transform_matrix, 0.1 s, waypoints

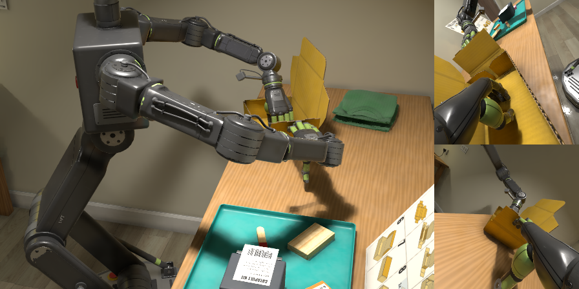R 508 -139 904, 0 47 -88, -1 88 47, 96, tips 15 -36 107, 21 130 107, 4 131 108, -12 130 104, -31 125 84. L 503 104 856, 0 -2 -100, -6 100 -2, 23, tips 16 -32 122, 20 -68 124, 4 -73 124, -13 -78 121, -28 -79 109. Base. Camera 67 -1422 1732, 14 85 -50, 98 -17 -2
right matrix: -1.000 -0.014 -0.001 0.508 -0.013 0.881 0.473 -0.139 -0.006 0.473 -0.881 0.904; gripper: 0.096; thumb: 0.015 -0.036 0.107; index: 0.021 0.130 0.107; middle: 0.004 0.131 0.108; ring: -0.012 0.130 0.104; little: -0.031 0.125 0.084
left matrix: -0.998 -0.056 0.004 0.503 -0.056 0.998 -0.018 0.104 -0.003 -0.018 -1.000 0.856; gripper: 0.023; thumb: 0.016 -0.032 0.122; index: 0.020 -0.068 0.124; middle: 0.004 -0.073 0.124; ring: -0.013 -0.078 0.121; little: -0.028 -0.079 0.109
base: 0.000 0.000 0.000

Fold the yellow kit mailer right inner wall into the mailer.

right matrix: -1.000 -0.012 -0.007 0.508 -0.014 0.885 0.466 -0.138 0.001 0.466 -0.885 0.905; thumb: 0.015 -0.034 0.108; index: 0.021 0.128 0.108; middle: 0.004 0.130 0.109; ring: -0.012 0.128 0.106; little: -0.031 0.124 0.086
left matrix: -0.999 -0.054 0.002 0.501 -0.054 0.998 -0.010 0.106 -0.002 -0.010 -1.000 0.850; gripper: 0.018; thumb: 0.016 -0.036 0.121; index: 0.020 -0.060 0.123; middle: 0.004 -0.066 0.123; ring: -0.013 -0.065 0.121; little: -0.028 -0.066 0.109
base: 0.000 0.000 0.001
